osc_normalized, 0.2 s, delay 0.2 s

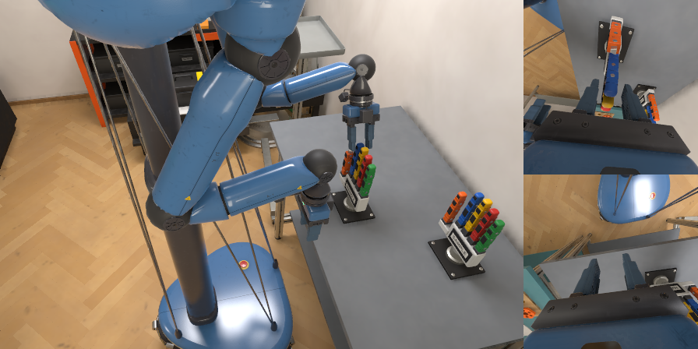R 210 -205 989, 0 0 -100, 0 100 0, 43. L 438 24 1034, 0 -41 -91, 100 -1 1, 42. Base. Camera -36 -731 1770, 15 68 -72, 98 -22 1

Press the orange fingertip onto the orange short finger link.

[0.000, 0.000, 0.000, 0.000, 0.000, 0.000, 0.10, -0.003, 0.021, 0.022, 0.006, 0.007, 0.011, 0.10, 0.000, 0.000, 0.000]
